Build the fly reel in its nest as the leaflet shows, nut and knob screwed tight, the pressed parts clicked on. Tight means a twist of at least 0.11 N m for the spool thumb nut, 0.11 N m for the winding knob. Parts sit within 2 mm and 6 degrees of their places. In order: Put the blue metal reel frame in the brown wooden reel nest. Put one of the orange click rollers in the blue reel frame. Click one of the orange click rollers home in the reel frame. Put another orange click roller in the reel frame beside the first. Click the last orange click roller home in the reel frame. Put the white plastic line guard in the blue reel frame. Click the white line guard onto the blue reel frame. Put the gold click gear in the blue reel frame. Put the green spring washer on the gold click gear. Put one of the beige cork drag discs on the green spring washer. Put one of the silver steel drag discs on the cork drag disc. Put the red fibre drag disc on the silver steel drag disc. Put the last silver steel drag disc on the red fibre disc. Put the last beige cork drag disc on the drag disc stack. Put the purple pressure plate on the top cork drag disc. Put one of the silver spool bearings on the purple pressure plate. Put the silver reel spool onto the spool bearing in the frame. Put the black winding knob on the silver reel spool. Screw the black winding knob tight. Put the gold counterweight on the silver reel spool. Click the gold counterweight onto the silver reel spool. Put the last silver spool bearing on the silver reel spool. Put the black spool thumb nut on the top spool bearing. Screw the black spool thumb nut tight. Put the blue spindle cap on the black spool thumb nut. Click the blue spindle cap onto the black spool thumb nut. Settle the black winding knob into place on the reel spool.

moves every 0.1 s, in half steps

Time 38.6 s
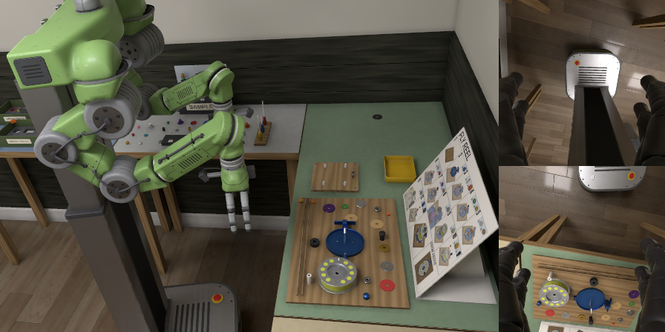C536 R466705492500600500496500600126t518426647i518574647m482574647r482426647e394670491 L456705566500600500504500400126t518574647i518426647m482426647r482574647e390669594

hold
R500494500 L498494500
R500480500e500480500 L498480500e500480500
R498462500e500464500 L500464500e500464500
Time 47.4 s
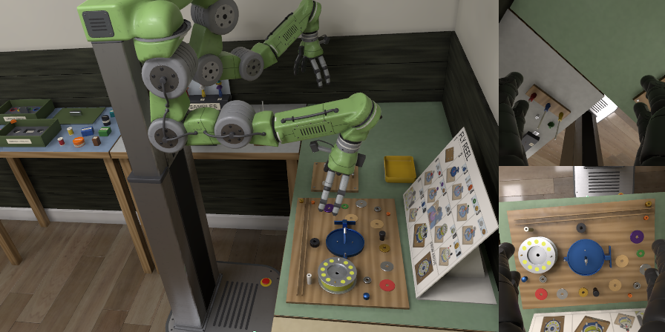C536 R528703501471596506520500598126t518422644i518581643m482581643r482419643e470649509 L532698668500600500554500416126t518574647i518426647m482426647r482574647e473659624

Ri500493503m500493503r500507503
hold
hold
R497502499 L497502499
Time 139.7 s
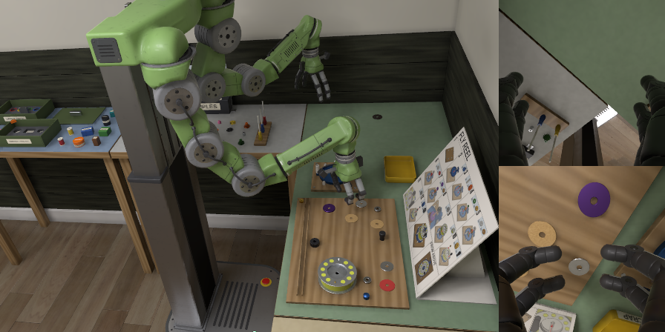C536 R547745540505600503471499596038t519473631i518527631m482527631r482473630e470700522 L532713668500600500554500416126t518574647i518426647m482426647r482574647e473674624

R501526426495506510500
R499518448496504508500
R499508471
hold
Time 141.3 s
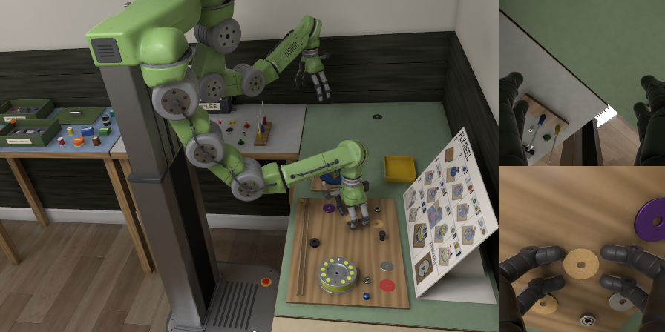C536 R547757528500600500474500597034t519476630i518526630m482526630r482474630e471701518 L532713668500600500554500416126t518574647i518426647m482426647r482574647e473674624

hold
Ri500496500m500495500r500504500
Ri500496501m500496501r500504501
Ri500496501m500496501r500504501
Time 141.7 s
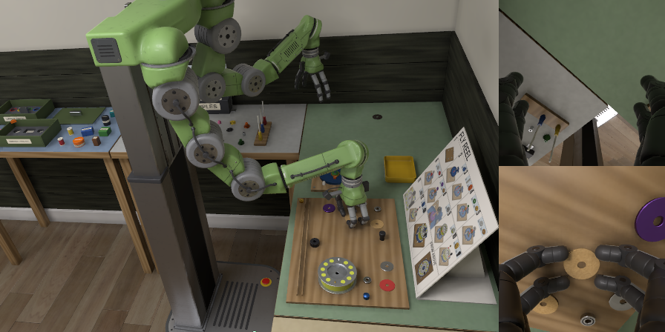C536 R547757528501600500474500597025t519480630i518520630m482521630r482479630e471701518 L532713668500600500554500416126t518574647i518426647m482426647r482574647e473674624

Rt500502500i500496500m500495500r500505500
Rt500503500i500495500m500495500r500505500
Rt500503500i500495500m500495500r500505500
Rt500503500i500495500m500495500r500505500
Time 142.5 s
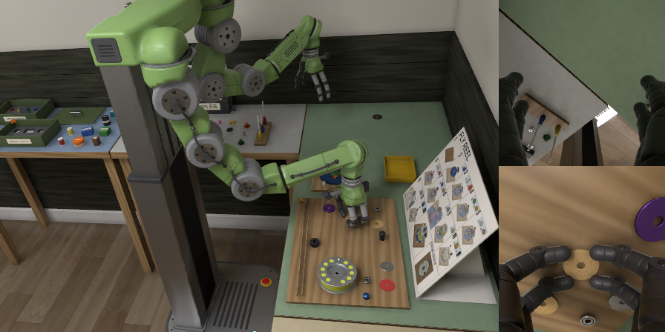C536 R547757528501600500474500597018t519482630i518516630m482516630r482483630e470701518 L532713668500600500554500416126t518574647i518426647m482426647r482574647e474674624

hold
hold
R497492499
R496486501
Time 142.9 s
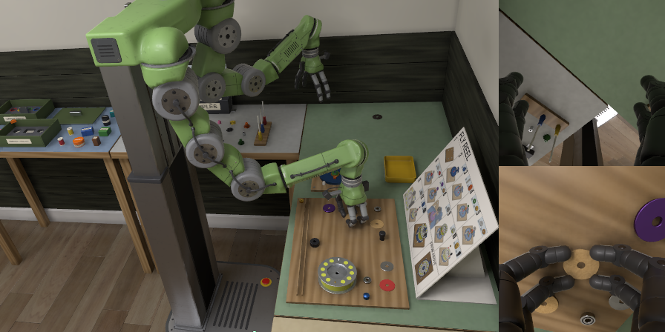C536 R547756528501600500474500597017t519482630i518516630m482516631r482484631e470701518 L532713668500600500554500416126t518574647i518426647m482426647r482574647e473674624

R497480516
R494480534
R494474557
R492470577
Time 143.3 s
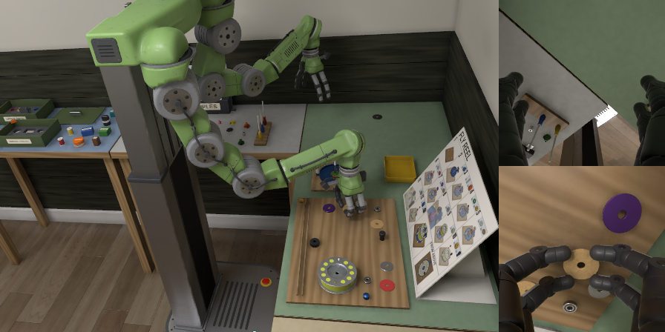C536 R546751537501600500474500597017t519482630i518516630m482516631r482484631e471700521 L532713668500600500554500416126t518574647i518426647m482426647r482574647e473674624

R492464589
R491462594
R492460595501500502500
R489462594
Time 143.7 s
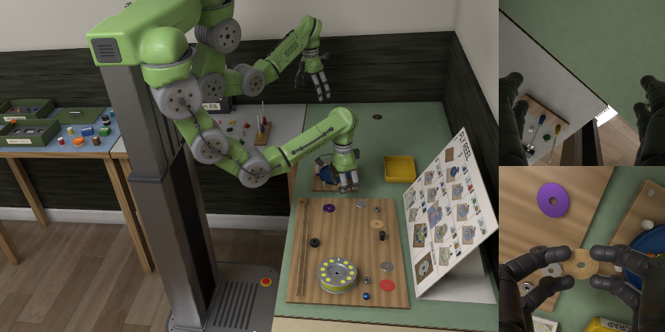C536 R545744557500600499474501597017t519482630i518516630m482516631r482484631e474697528 L532713668500600500554500416126t518574647i518426647m482426647r482574647e473674624

R491460594
R489462594
R490466592
R490474583
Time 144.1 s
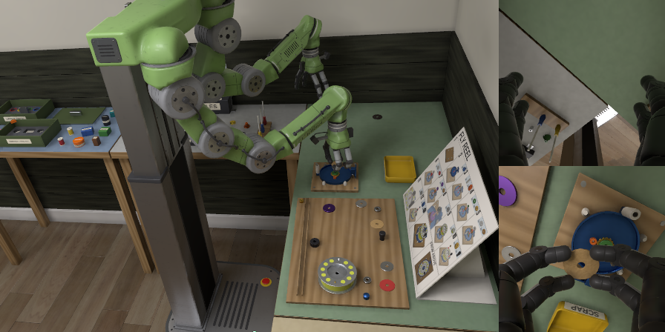C536 R543737577500600499474501597017t519482630i518516630m482516631r482484631e478692538 L532713668500600500554500416126t518574647i518426647m482426647r482574647e473674624

R493488561
R494502540
R496506518
hold
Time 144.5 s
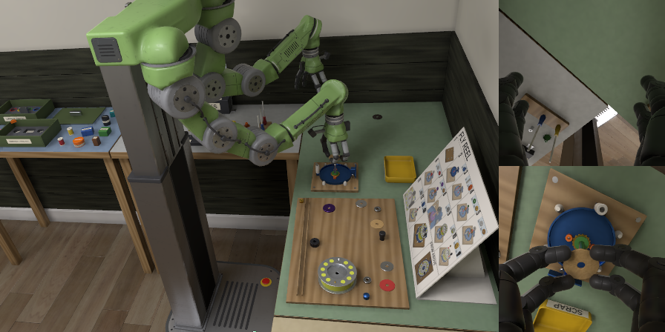C536 R542737585500600499474501597017t519482630i518516630m482515631r482484631e479689543 L533713668500600500554500416126t518574647i518426647m482426647r482574647e473674624

hold
Rm500494497r500507496
R499500498
R499508498
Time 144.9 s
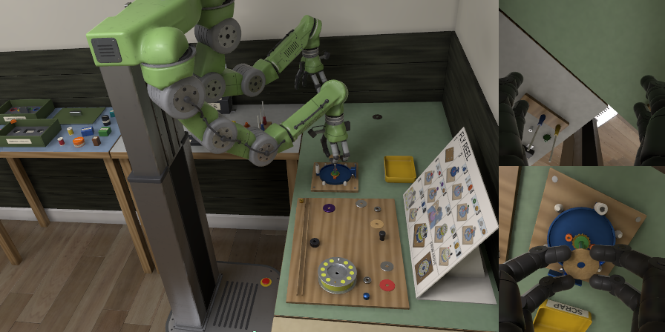C536 R542737585500600500474500597017t519483630i518516630m482516631r482484631e479690543 L532713668500600500554500416126t518574647i518426647m482426647r482574647e473674624

R499516498
R499520498
R499520498
R499524498
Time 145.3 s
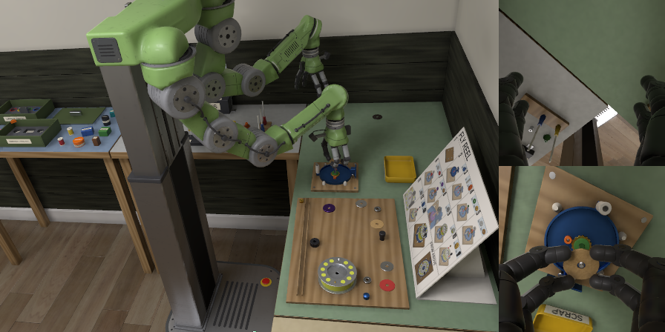C536 R543741585500600500474500597017t519483630i518516630m482516631r482484631e479690543 L533713668500600500554500416126t518574647i518426647m482426647r482574647e473674624

R497530497
R497538497
R497542499
R497538499
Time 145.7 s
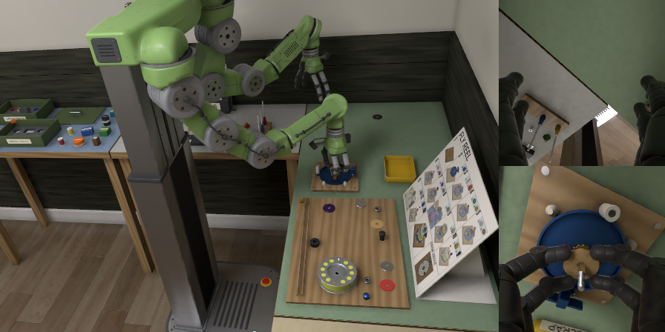C536 R543750585499600500474500597017t519483630i518516630m482515631r482484631e479691542 L532713668500600500554500416126t518574647i518426647m482426647r482574647e473674624

R498526501
R497512499
hold
R497500499
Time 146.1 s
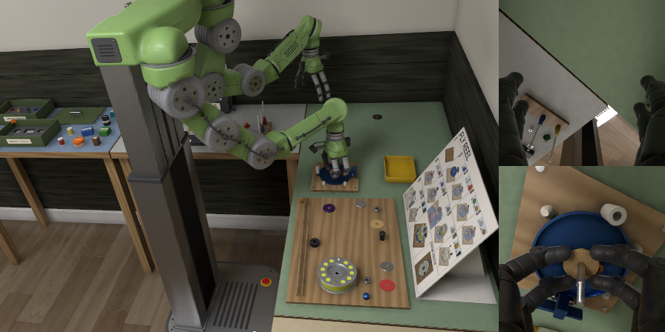C536 R543752585500600500474500597017t519483630i518516630m482515631r482484631e478692542 L532713668500600500554500416126t518574647i518426647m482426647r482574647e473674624

hold
Rt500502499i500496499m500495497r500505497
Rt500501500i500499500m500498499r500502499
Rt500499500i500501500m500501500r500499500
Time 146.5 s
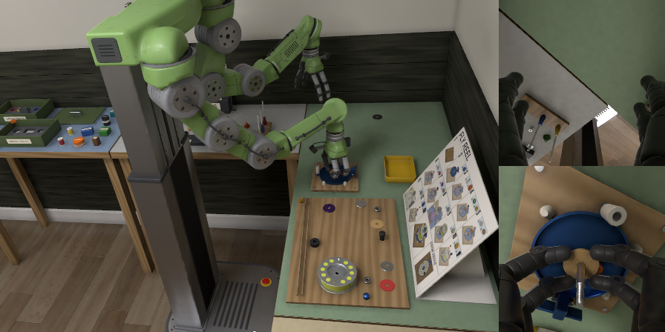C536 R543753585500600500474500597017t519482630i518516630m482515631r482484631e478692542 L532713668500600500554500416126t518574647i518426647m482426647r482574647e473674624

Rt500498500i500502500m500502500
Rt500497500i500503500m500503500r500498500
Rt500497500i500503500m500504500r500497500
Rt500496500i500505500m500506500r500494500
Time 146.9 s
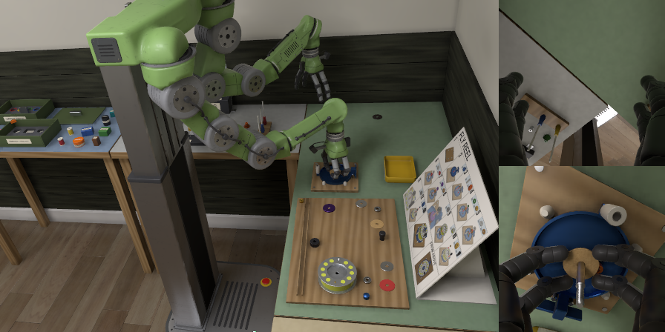C536 R543753585500600500474500597024t519479630i518519630m482519631r482481631e478692542 L532713668500600500554500416126t518574647i518426647m482426647r482574647e473674624

Rt500498500r500495500
Rm500503500r500497500
hold
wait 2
R497478499
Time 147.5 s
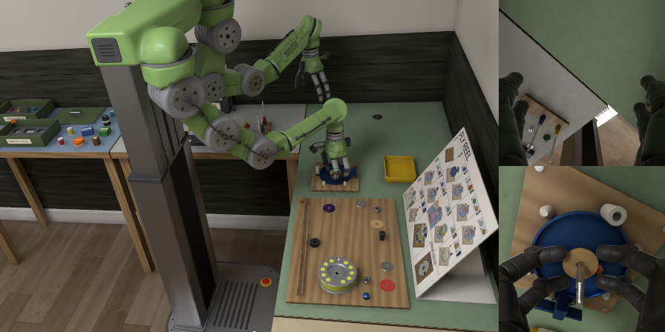C536 R543753585500600500474500597029t519478630i518522630m482522631r482477631e478692542 L532713668500600500554500416126t518574647i518426647m482426647r482574647e473674624

R498456494
R501432485
R504422467500498500500t500498500i500502500m500502500r500498500
R510432440
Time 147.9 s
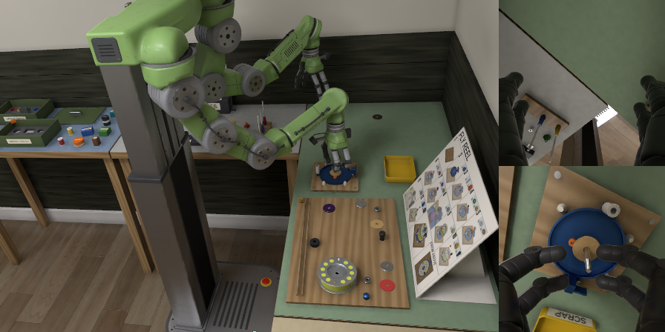C536 R543740582501600500474500596029t519477630i518523630m482523631r482477631e478691541 L532713668500600500554500416126t518574647i518426647m482426647r482574647e473674624

R515458413i500502500e505508465
R518486397498498501500e501514460
R519506393498496501500e498514456
R518516391e498512456
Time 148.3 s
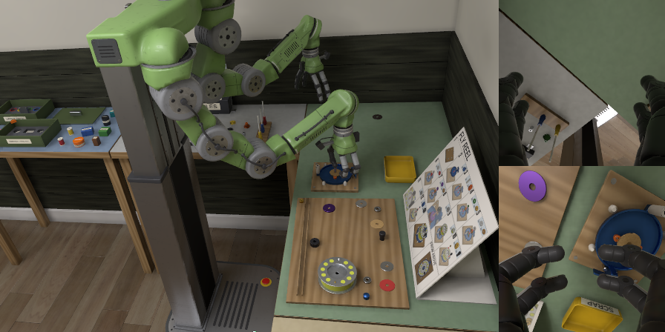C536 R547736562501600500472500596033t519476630i518524631m482524631r482476631e478694532 L533713668500600500554500416126t518574647i518426647m482426647r482574647e473674624

R518516391498498501500e499510458
R517516391500498500500e499508460
R517514393500498500500e502504461
R517516393e504502463
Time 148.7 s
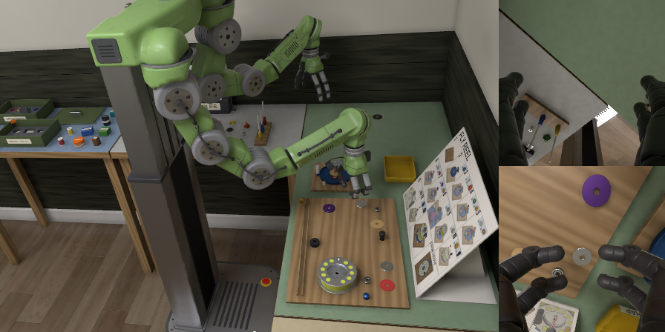C536 R551739542500600501471499596033t519476630i518524631m482524631r482476631e478696523 L532713668500600500554500416126t518574647i518426647m482426647r482574647e473674624

R519516393498498501500e507500464
R519516393497496499500e509498463
R519516393e511496463
R517514393499498498500e515492461
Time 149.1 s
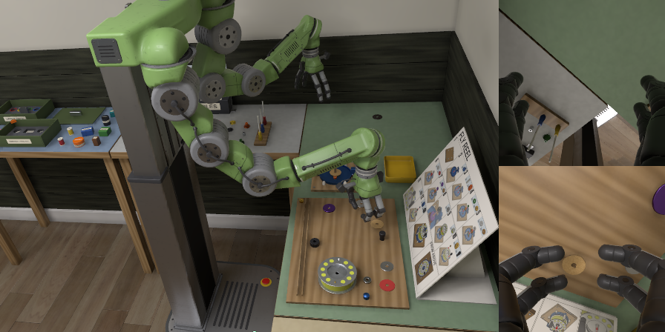C536 R556743517500600500469500595033t519476630i518524631m482524631r482476631e480695515 L533713668500600500554500416126t518574647i518426647m482426647r482574647e473674624

R518514395500498500500e518490460
R520514394e520486460
R518516395499498498500e522484459
R516512402499498498500e521482461
